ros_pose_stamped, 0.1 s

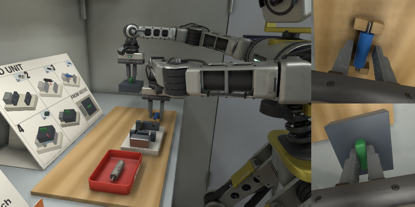R 565 -265 151, 0 0 -100, 100 0 0, 13. L 429 -144 34, 0 0 -100, 100 0 0, 33. Base. Camera 308 673 376, 14 -93 -33, -99 -16 3
right_pose: {position: {x: 0.5646, y: -0.2648, z: 0.1511}, orientation: {x: -0.707, y: -0.707, z: -0.001, w: 0.000}}
right_gripper: {position: 0.0131}
left_pose: {position: {x: 0.4292, y: -0.1436, z: 0.0344}, orientation: {x: -0.707, y: -0.707, z: 0.000, w: 0.001}}
left_gripper: {position: 0.0327}
base: {forward: 0.0000, left: 0.0000, turn_left: 0.000}

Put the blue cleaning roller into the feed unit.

right_pose: {position: {x: 0.5644, y: -0.2650, z: 0.1515}, orientation: {x: -0.707, y: -0.707, z: -0.001, w: 0.000}}
right_gripper: {position: 0.0000}
left_pose: {position: {x: 0.4295, y: -0.1438, z: 0.0310}, orientation: {x: -0.707, y: -0.707, z: -0.001, w: 0.000}}
base: {forward: -0.0002, left: 0.0000, turn_left: 0.000}
